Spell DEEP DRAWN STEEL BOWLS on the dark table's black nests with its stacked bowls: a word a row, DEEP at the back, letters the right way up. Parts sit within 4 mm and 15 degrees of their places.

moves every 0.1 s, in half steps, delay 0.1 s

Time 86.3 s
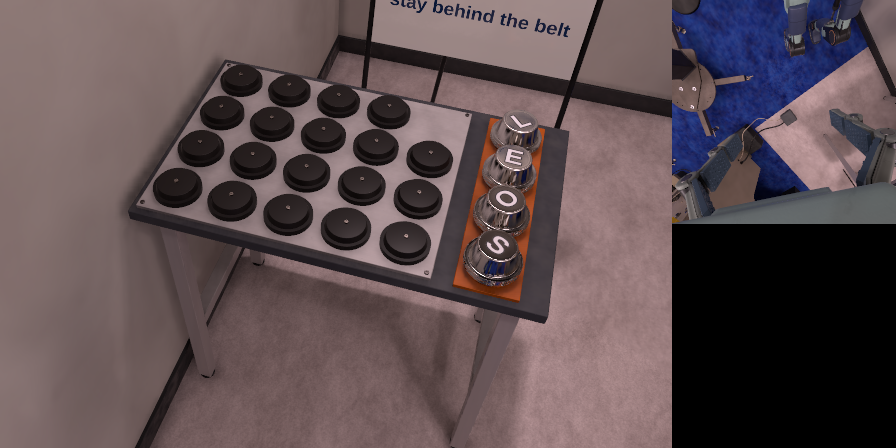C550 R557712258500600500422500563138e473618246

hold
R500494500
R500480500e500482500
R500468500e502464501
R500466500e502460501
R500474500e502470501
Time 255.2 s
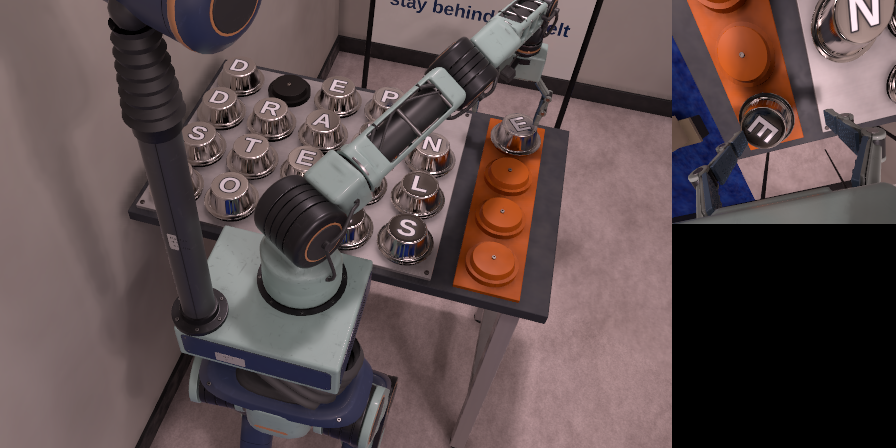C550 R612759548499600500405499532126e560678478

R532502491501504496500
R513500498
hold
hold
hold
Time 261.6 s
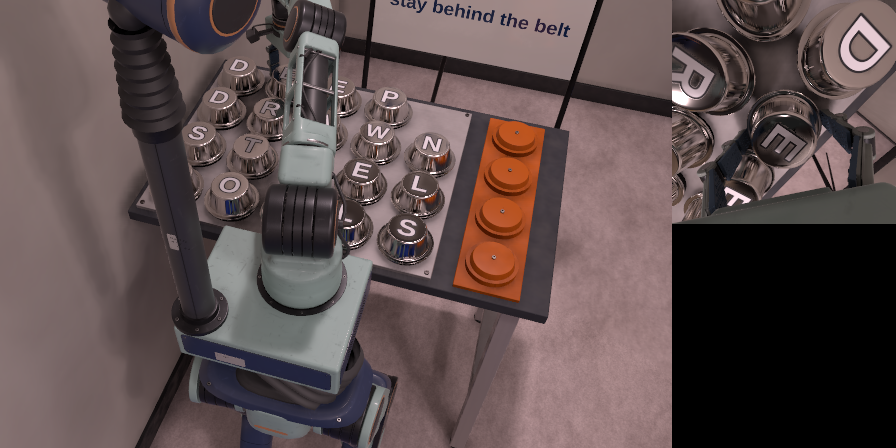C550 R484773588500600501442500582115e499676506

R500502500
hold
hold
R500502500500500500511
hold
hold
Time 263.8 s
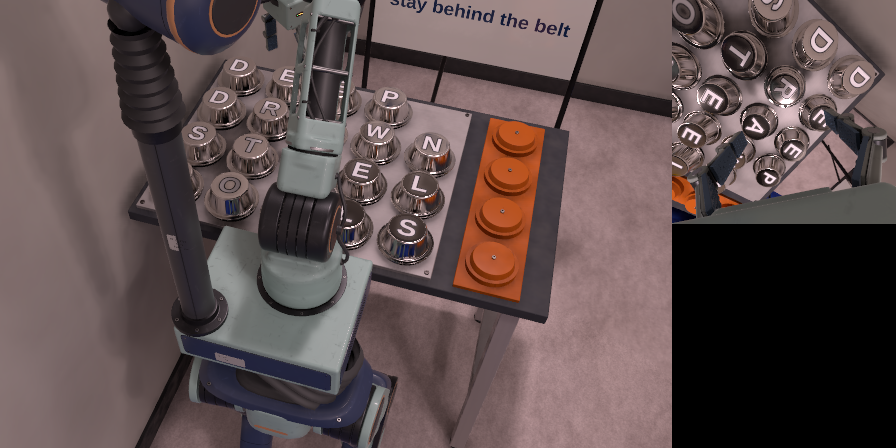C550 R486732558500600502442499582127e507630477

R501496490
R499500496
hold
R500500500
hold
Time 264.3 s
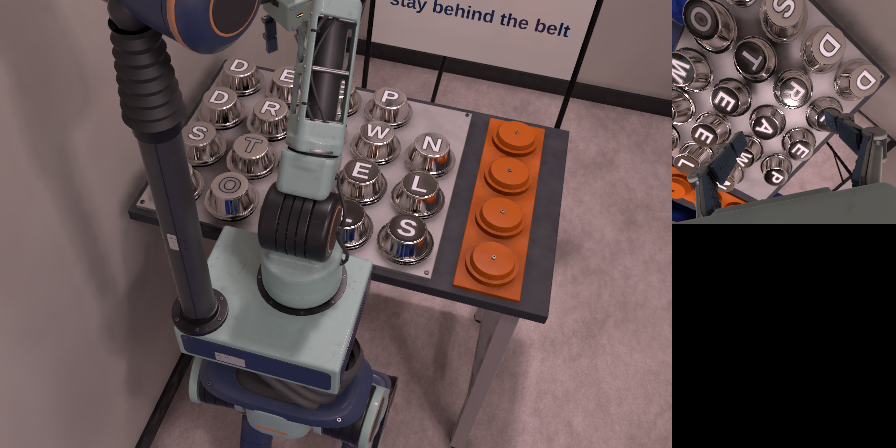C550 R486732555500600501442500582127e507629476

hold
hold
hold
hold
hold
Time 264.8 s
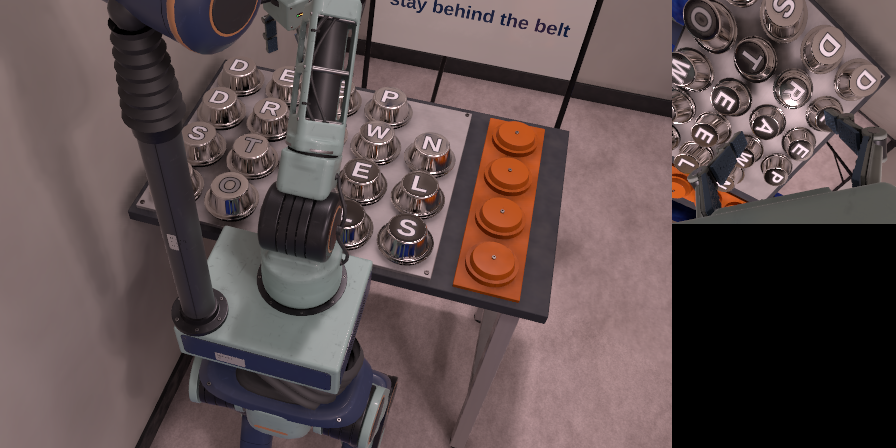C550 R486731555500600500442500582127e507629476

hold
hold
hold
hold
hold
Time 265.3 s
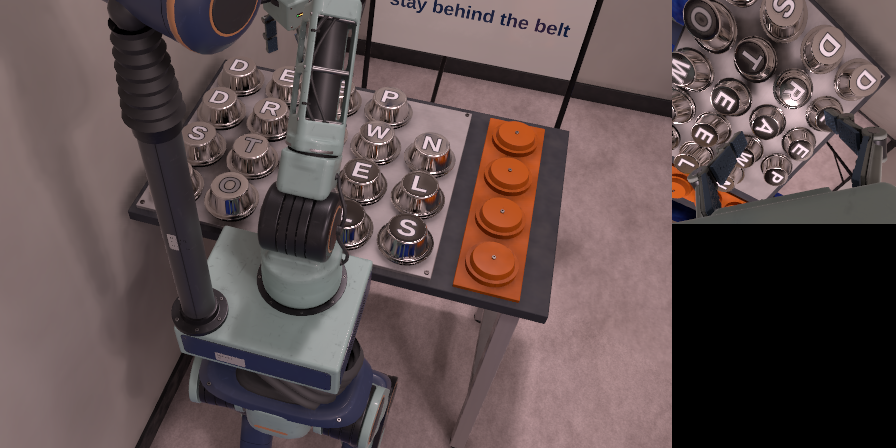C550 R486732555500600500442500582127e507629476

done
